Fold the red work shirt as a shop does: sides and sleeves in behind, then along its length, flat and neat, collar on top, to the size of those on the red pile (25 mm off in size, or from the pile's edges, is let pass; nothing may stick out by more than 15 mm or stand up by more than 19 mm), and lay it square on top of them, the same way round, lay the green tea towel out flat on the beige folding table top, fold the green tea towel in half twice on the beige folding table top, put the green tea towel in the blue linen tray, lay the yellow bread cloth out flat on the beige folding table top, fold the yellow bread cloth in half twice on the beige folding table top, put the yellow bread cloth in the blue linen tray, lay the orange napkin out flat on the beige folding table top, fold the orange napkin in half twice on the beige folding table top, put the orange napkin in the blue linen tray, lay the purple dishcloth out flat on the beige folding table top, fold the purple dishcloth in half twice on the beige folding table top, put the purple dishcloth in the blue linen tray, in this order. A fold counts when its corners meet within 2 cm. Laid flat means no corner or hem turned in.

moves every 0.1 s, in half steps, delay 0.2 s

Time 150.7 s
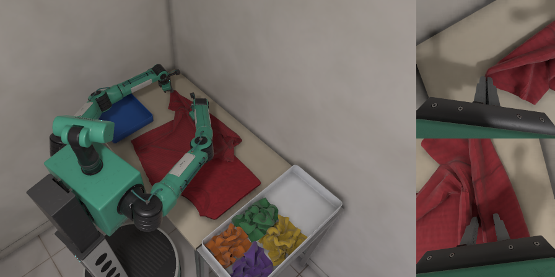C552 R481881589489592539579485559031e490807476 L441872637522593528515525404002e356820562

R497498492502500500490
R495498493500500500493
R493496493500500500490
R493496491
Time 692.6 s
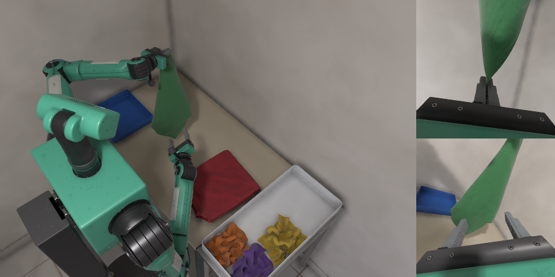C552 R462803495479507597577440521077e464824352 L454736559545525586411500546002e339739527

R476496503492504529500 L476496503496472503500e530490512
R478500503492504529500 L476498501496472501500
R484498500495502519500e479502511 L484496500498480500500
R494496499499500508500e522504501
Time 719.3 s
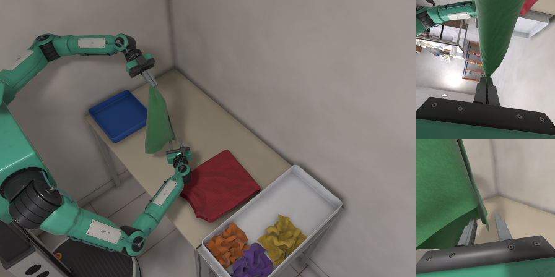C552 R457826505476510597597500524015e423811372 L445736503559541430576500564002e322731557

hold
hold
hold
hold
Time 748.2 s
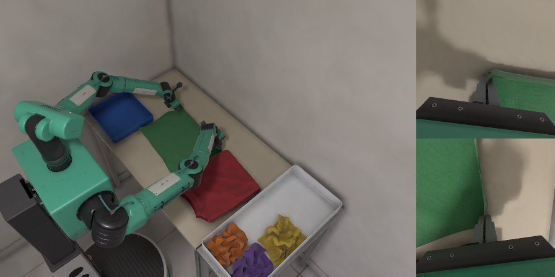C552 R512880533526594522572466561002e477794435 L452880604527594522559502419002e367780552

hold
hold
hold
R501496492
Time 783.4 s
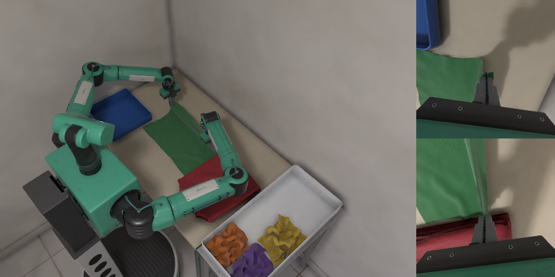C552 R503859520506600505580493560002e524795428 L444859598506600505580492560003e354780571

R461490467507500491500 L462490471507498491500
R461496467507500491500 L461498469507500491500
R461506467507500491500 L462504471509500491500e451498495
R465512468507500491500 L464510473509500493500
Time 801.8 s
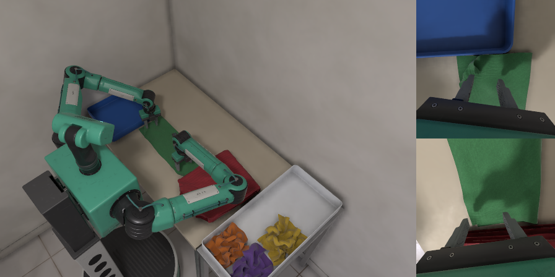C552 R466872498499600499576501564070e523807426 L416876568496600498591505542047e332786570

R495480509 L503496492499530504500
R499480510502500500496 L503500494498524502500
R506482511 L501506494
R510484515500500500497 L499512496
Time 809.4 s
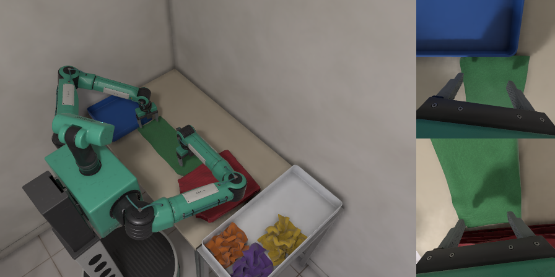C552 R472871505499600500576500564096e523806427 L413871570499600499584501555095e325785568

R507526493 L504522512500486500500
R505528493500500500504 L503524510500494500504
R503526494 L503526508
R501522494 L505522505e517502504
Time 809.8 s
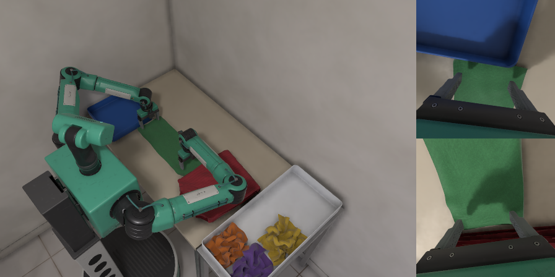C552 R474876504500600500576500565100e523808426 L413876573500600499576501565099e326787569

R501514496 L502514502
R501508496 L500506500
hold
hold
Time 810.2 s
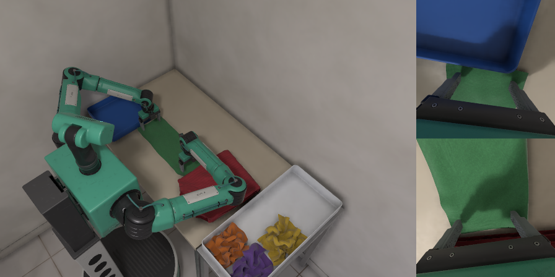C552 R474880503500600500576501564100e523810425 L414880574499600500576501565099e329788569

L500498498
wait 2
R500500498
L500500498
R499502496
L500500498
R500502498 L499500496
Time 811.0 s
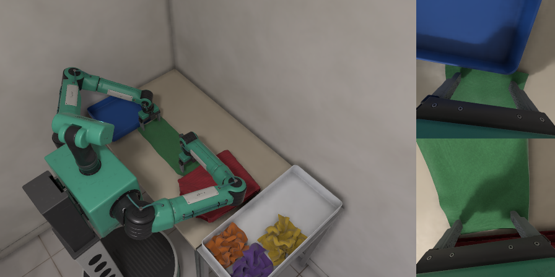C552 R474880503500600500576501564100e523810425 L414881574500600500576501565099e329788569

L499502496
R500502498
L502500498
R502500498 L502500500
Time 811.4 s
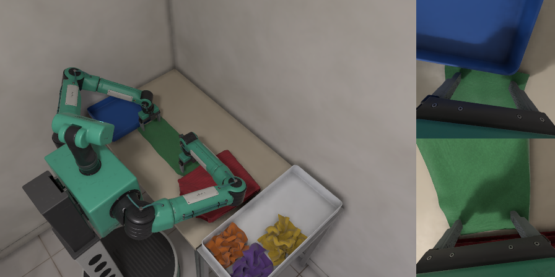C552 R474881503500600500576501564100e523810425 L414881574500600500576501565099e329788569

R504500501 L504500501
R509502505 L509500505
R511502509 L513500506
R513500508 L513500508
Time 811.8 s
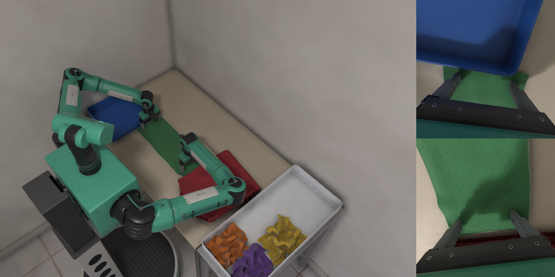C552 R474882503500600500576501564100e523811425 L414882574500600500576501565099e329789569

R513500508 L511500509
R509500505 L509500507
R506502503 L506500503
hold
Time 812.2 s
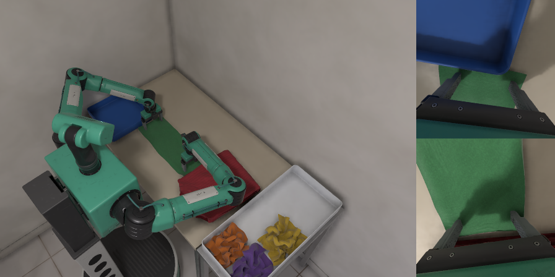C552 R477882506499600500576501565100e522811426 L417882577500600500576501565099e333789570

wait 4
L500500498
hold
R500502498
R502502500
R504500501 L502500500
R509500505502498500500 L505500503
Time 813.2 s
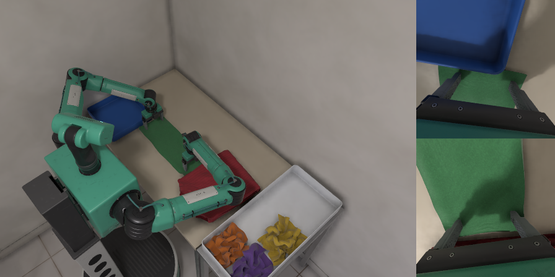C552 R478883506500600500576500565099e522811426 L418882577500600500576500565099e333789570

R513502508 L509500505
R520502513500498500500 L511500509500498500500
R523500517500496500500 L514500510500496500500
R525500519 L516500512500496500500
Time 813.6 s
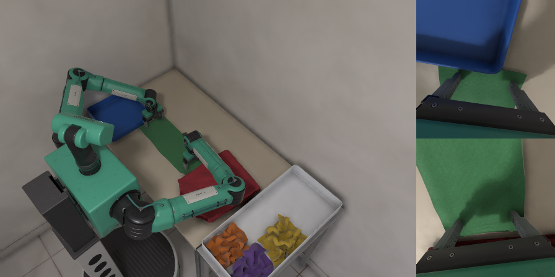C552 R479883508500600500576500565100e522811426 L419882578500600500576500565099e334789570

R525502521502496500500 L515500510500496500500
R525500521502496500500 L514500510500496500500
R523500521500496500500 L511500509500496500500
R523500521500494500500 L511500509500496500500
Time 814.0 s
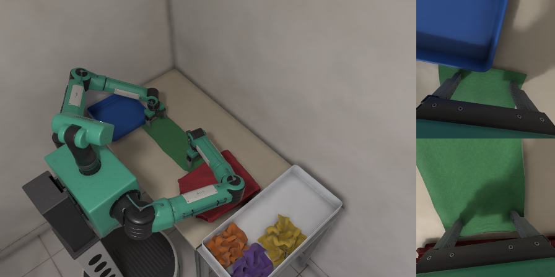C552 R484883512500600500574500567100e521810428 L422883581500600500574500567099e337790571

R523500523502492500500 L509500507500494500500
R523500523502492500500 L507500505500492500500
R521500523500492500500 L507500505500492500500
R521500523500492500500 L505500505500492500500
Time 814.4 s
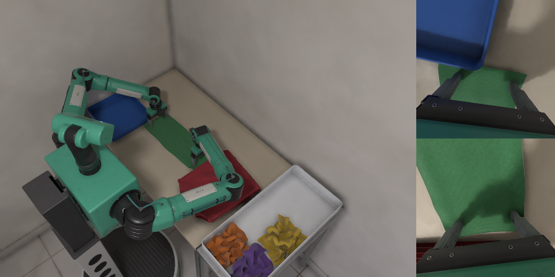C552 R489883517500600500571500570100e520810430 L424883583500600500572500569099e339790571

R521500523502492500500 L505500505500492500500
R523500523502492500500 L505500503500492500500
R523500523500492500500 L505500503500492500500
R521500523500492500500 L503500504500490500500
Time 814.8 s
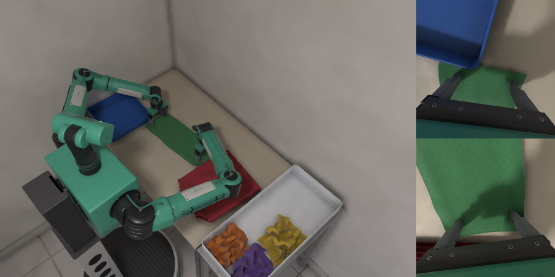C552 R494883522500600500567500575100e518809434 L425883584500600500567500574099e340791571

R519500524502492500500 L500500500500490500500
R519500524502490500500 L497500496500490500500
R520500526500488500500 L495500491500488500500
R520500526500486500500 L492500487500484500500
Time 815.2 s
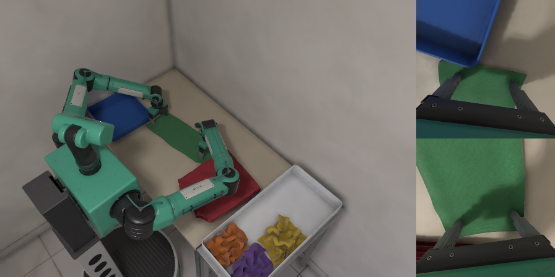C552 R498883527499600500562500578100e516809438 L426883585500600500563500578099e341791571

R518500526502482500500 L490500483500482500500
R515500524502480500500 L487500480500482500500
R513500524500482500500 L485500476500482500500
R511500523500482500500 L484500474500482500500
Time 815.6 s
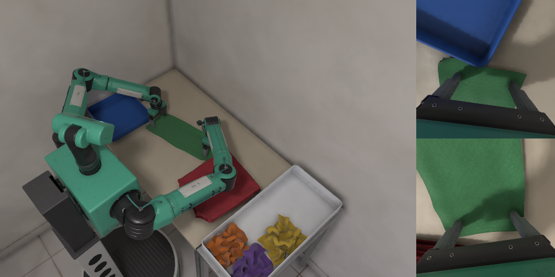C552 R502882533499600500553500585100e512809442 L424883582501600500554500584099e338791571

R511500521502482498500 L484500474500482500500
R508500517502484500500 L486500472500484502500
R506500515500486500500 L486500470500484502500
R502500512500486500500 L486500470500486500500
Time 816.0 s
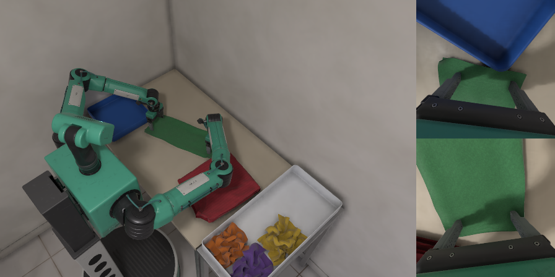C552 R504882538500600500543500590100e509808446 L421882578501600500544500590099e336791570

R499500510502486500500 L486500468500486500500
R499500508502486500500 L486500468500486500500
R497500508500488500500 L487500467500488500500
R497500508500488500500 L487500467500488500500
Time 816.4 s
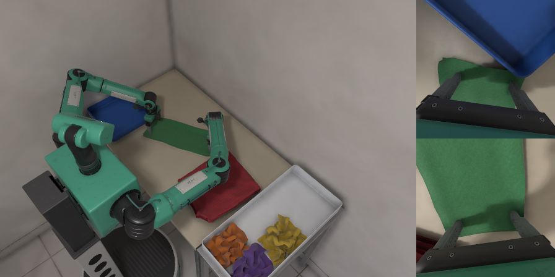C552 R505882541499600500534500594100e507808449 L418882572500600500534500594099e333791570

R499500508500486500500 L487500467500486500500
R499500506502486500500 L486500468500486500500
R495502507502488500500 L486502468500488500500
R493500505500488500500 L485500466500488500500
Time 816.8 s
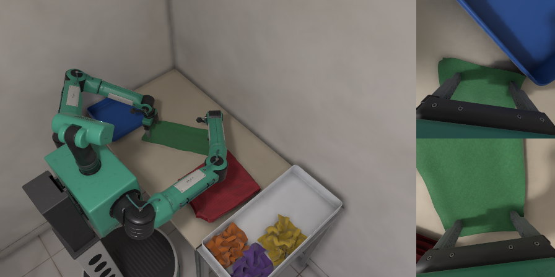C552 R505882543499600500524500597100e504808452 L416882565500600500524500597099e329791569

R491500505500488500500 L486500468500488500500
R491500505502488500500 L484502470500488500500
R488500504502488500500 L484500468500488500500
R486500504500488500500 L484500468500488500500
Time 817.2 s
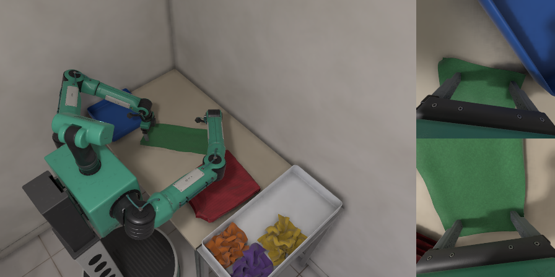C552 R504883545500600500516500599100e503808453 L413883560500600500517500599099e328791569

R484500504500490500500 L484500468500490500500
R482500504500490500500 L484500468500490500500
R484500502500490500500 L484500468500488500500
R484500502502488500500 L484500468500488500500
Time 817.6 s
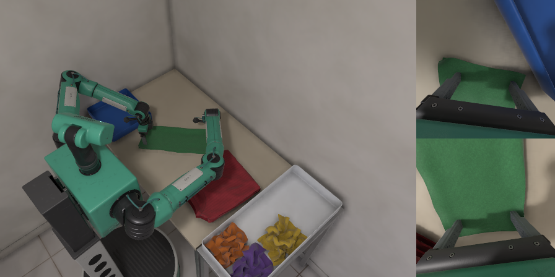C552 R501883546500600500508500600100e501808455 L409883553500600500508500600099e324792568

R484500502502488502500 L484500468500490500500
R484500504500490502500 L486500470500490500500
R484502504500490500500 L486500470500490500500
R484500502500490500500 L486500472500490500500
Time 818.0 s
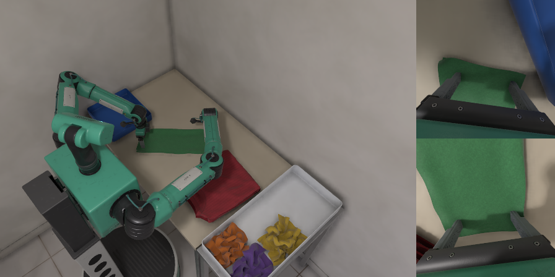C552 R499882547500600500500500600100e500808455 L406882548500600500501500600099e322793568

R488500502500490500500 L486500474500490500500
R490500501 L489500477500492500500
R492500499502496500500 L492500485
L497500490500498500500
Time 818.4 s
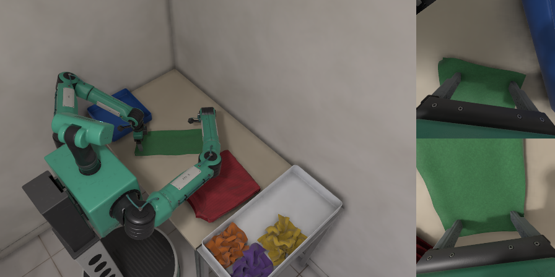C552 R496883548500600500493500600100e498808457 L404882542500600500494500600099e320793567

hold
hold
hold
R500498498 L500498498
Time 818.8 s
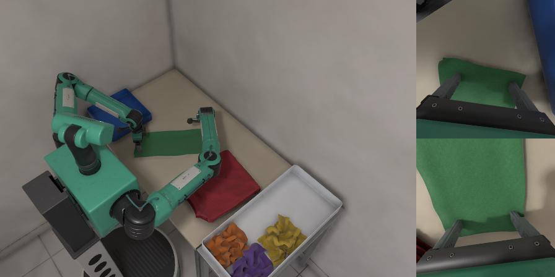C552 R495883549500600500491500600100e498808457 L403882541500600500491500600099e320794567

R498492498 L500492498
R498484498 L499484496
R499474496 L500474498
R501468494 L506468501
R503468492500496500494 L517468506500496500494
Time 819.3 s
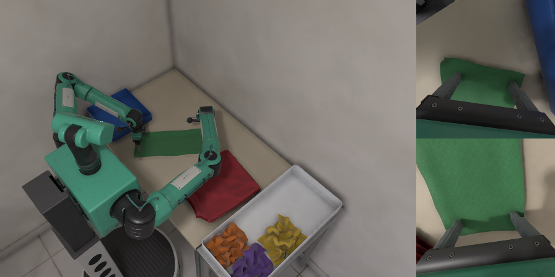C552 R495881549500600500491500600100e498808457 L402881540500600500492500600099e319793567

R504474487500484500500 L534474515500484500500
R504480483500472500494 L552480527500472500489
R505484479500466500500 L565484534500466500500
R507486477500464500493 L572486537500464502494
